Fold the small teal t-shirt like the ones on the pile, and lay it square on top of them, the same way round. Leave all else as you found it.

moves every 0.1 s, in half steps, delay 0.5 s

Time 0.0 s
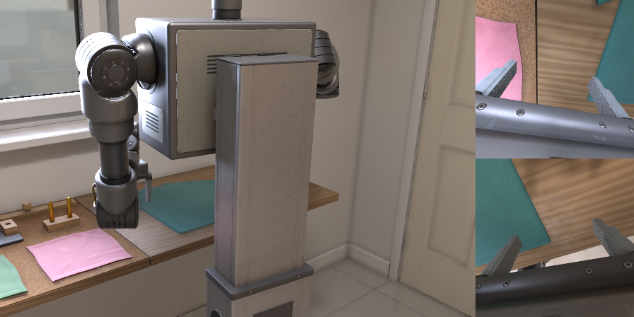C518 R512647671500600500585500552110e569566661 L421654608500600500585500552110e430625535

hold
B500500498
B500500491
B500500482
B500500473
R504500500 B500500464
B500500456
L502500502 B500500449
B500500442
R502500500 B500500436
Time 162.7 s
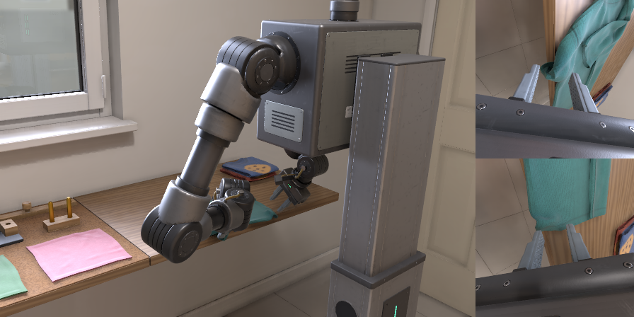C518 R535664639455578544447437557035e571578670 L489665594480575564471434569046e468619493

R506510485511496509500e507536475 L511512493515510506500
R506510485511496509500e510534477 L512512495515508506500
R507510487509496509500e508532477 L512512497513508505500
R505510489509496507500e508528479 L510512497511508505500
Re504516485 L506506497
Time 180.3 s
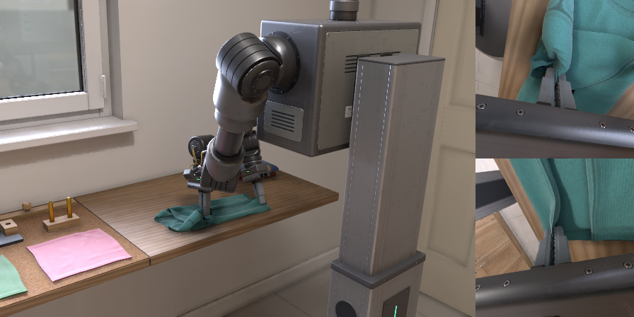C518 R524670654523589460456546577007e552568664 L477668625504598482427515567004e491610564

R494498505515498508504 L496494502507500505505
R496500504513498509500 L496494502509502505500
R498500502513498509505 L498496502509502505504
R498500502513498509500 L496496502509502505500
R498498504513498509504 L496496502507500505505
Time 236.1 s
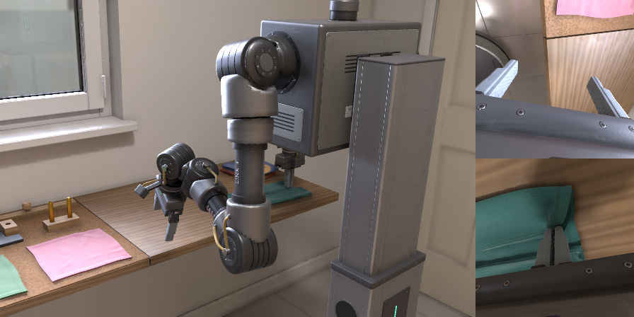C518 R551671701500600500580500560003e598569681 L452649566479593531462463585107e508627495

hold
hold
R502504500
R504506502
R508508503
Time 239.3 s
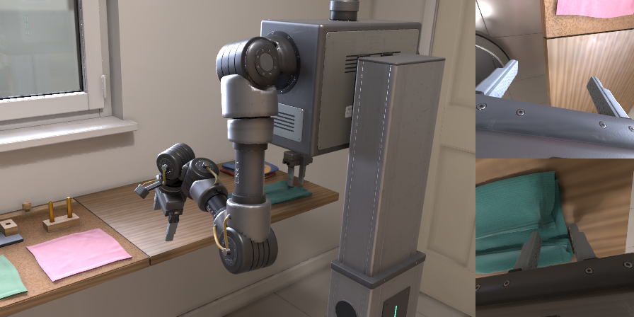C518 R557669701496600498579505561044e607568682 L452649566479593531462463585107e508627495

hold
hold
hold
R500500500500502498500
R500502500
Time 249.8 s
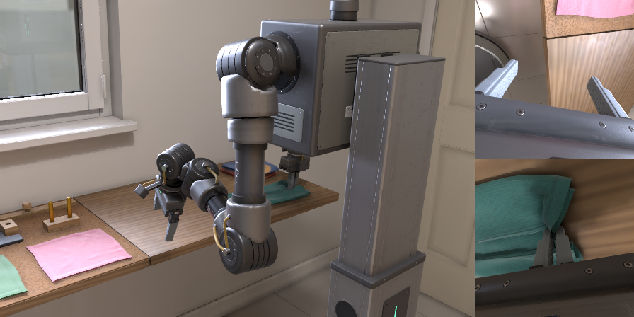C518 R553674698494600495580508560006e605572681 L452649566479593531462463585107e508627495

R500504500500500498506
hold
R500502500
R500502500500500500500
hold
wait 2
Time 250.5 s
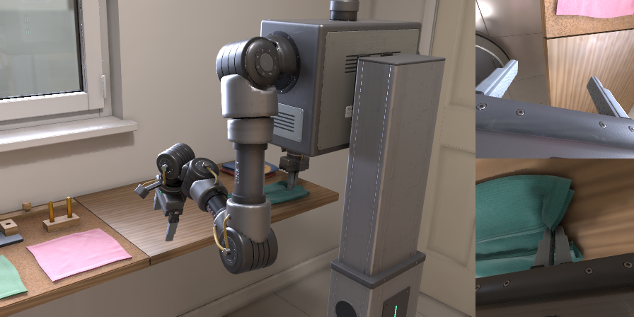C518 R553674697494600495580508560005e605572681 L452649566479593531462463585107e508627495

R500498500
R498494498
R498492498
R498490496
R498488498
R498488498
R498488498
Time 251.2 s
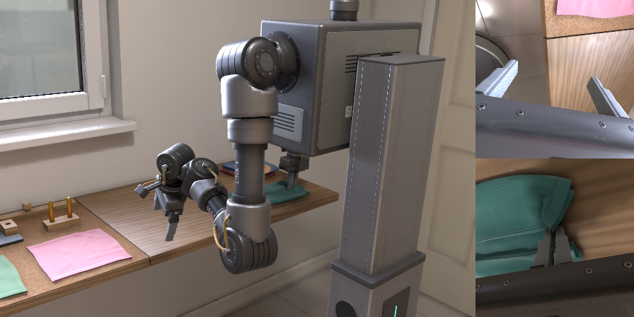C518 R553674697494600495580508560005e605572681 L452649566479593531462463585107e508627495

R498488498
R498488498
R498486498
R498486498
R498486498
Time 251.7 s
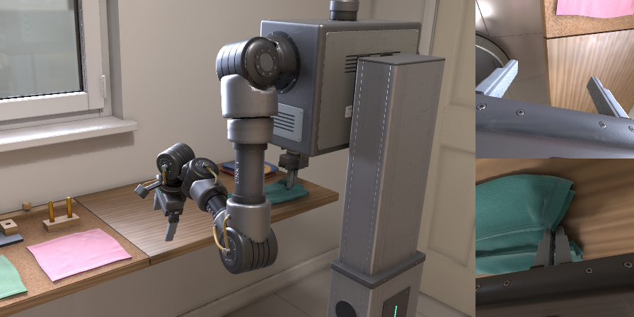C518 R552671697494600495580508560005e605570681 L452649566479593531462463585107e508627495

R498488498
R496488498
R496490498
R496492498
hold
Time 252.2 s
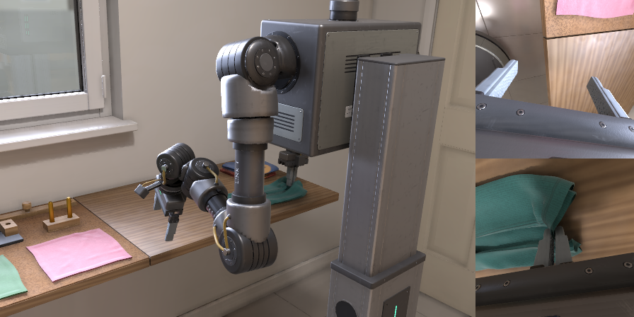C518 R552668696494600495580508560005e606569682 L452649566479593531462463585107e508627495

hold
hold
R497486494502500498500
R493474491504500498500
R489468489504500496500
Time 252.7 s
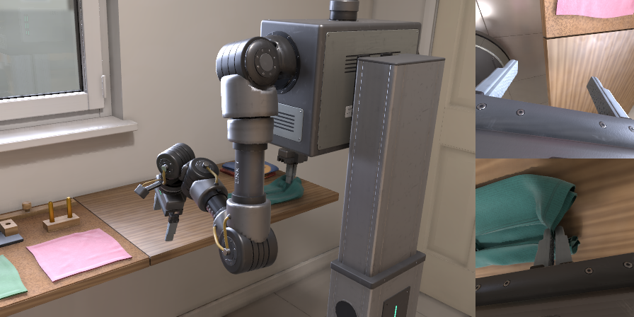C518 R551665696494600495580508560005e606568682 L452649566479593531462463585107e508627495

R485472488504500496500
R483472488504500496500
R482474486506500495500
R480472486
R478474482504498496500
R478476482504500496500e470478505
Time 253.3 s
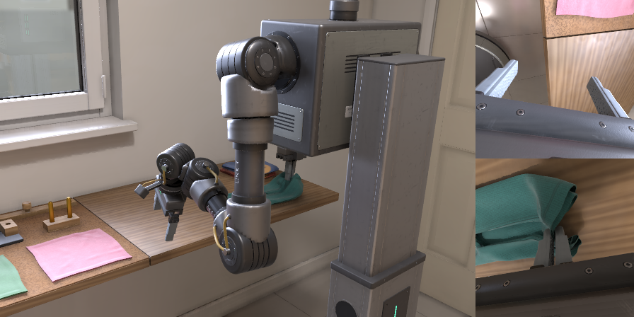C518 R550661695496600497580505560005e606566683 L452649566479593531462463585107e508627495

R478478478506500495500e467470508
R474478481506500495500e464468506
R474480481504500496500e460468504
R474480481504500496500e456468503
R474482481504500496500e454470501
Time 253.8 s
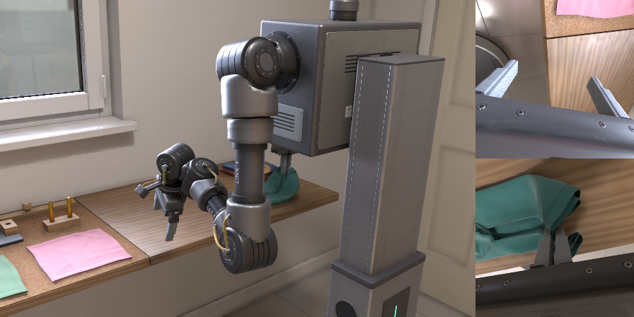C518 R545654691499600500580501560005e601564684 L452649566479593531462463585107e508627495

R472482479504500496500e458476499
R470484479504500496500e457474497
R469486477504500496500e455474495
R469488477506500495500e451480491
R471488475506500495500e451484489
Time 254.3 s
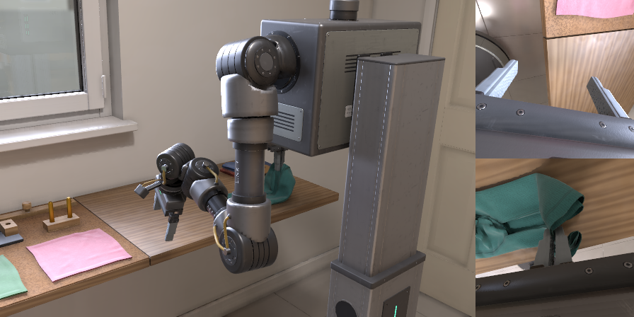C518 R539649686502600504580496560005e592556685 L452649566479593531462463585107e508627495

R471488477506500495500e453476489
R471492477504500496500e452482487
R469494477504500496500e456494485
R471498477504500496500e456500483
R472500479504500496500e460502482
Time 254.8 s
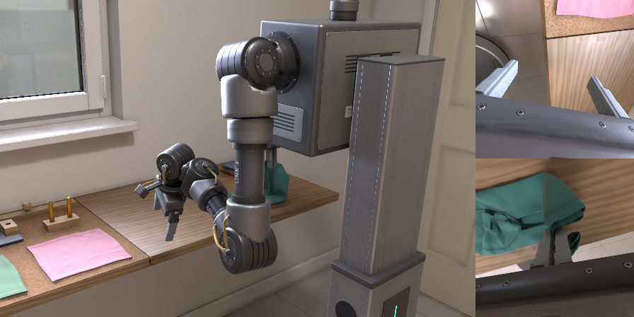C518 R532646681506600508580491560005e581550684 L452649566479593531462463585107e508627495

R474500479506500495500e456492481
R472500479e451484479
R470500481506500497500e451486477
R472500481504500496500
R482502486
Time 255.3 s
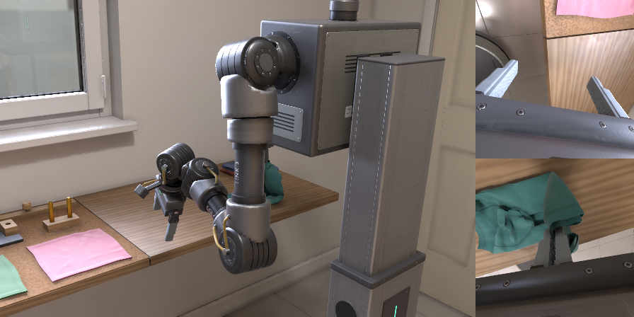C518 R524644675509599511579486559005e569547680 L452649566479593531462463585107e508627495

hold
hold
hold
hold
hold
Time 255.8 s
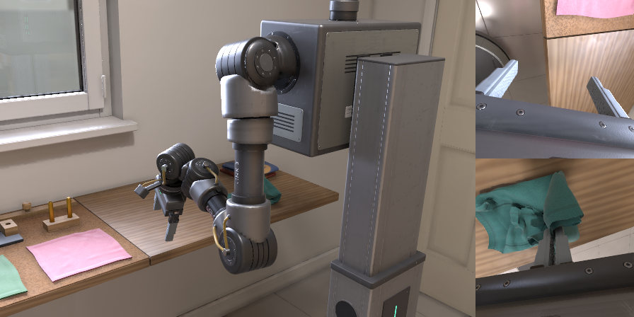C518 R517644670512598515579481559005e558545675 L452649566479593531462463585107e508627495

hold
R511498511500500502500
R524498520498500504500
R531496525
R529496523496500504500
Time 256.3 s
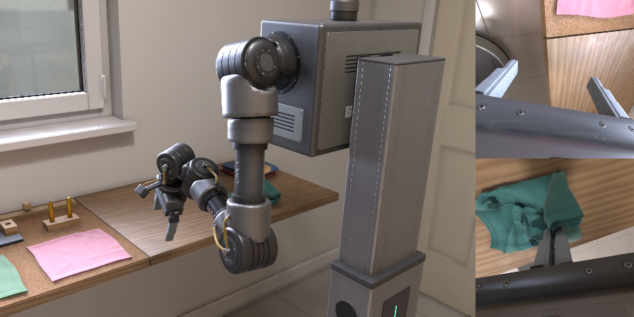C518 R516644670513598515579481559005e557546674 L452649566479593531462463585107e508627495

R526496519496500504500
R528498519496500504500
R528500521496500502500
R529504523496500502500
R528506521496500504500
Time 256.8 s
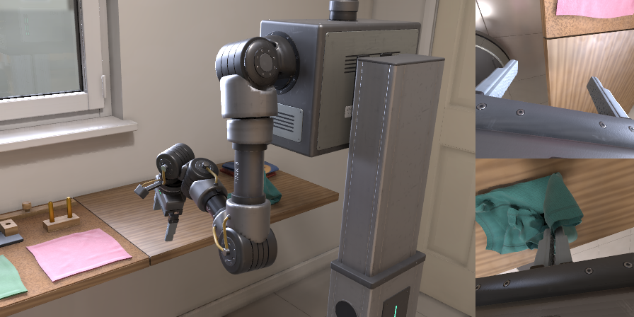C518 R520644673511598515579482559005e562545677 L452649566479593531462463585107e508627495

R528508519496500504500e540496514
R528508521494500505500
R531508523
R530510521496500502500
R528512519496500504500
